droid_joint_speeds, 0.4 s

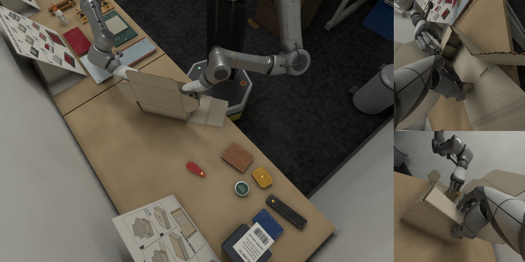R joints 44 53 -52 102 113 -40 -69, 610 -102 884, 21 43 -88, -8 90 42, 55, tips 13 15 134, 25 86 135, 6 86 135, -11 87 131. L joints 24 35 -43 122 34 -65 -24, 570 100 845, 42 9 -90, -21 98 0, 0, tips 18 -43 121, 20 -56 123, 7 -49 68, -11 -47 60. Torso joints 741. Base. Camera 968 371 1654, -34 -22 -91, -44 90 -5

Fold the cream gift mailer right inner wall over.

[0.28, 0.07, -0.57, 0.34, -1.24, 0.23, 1.01, 0.49, 0.000, 0.002, -0.001, 0.000, 0.000, 0.000, 0.000, 0.000, 0.000, 0.000, 0.000, 0.000, 0.00, 0.00, 0.00, 0.00, 0.00, 0.00, 0.00, 1.00, 0.000, 0.000, 0.000, 0.000, 0.000, 0.000, 0.000, 0.000, 0.000, 0.000, 0.000, 0.000, -0.002, 0.000, 0.000, 0.000]
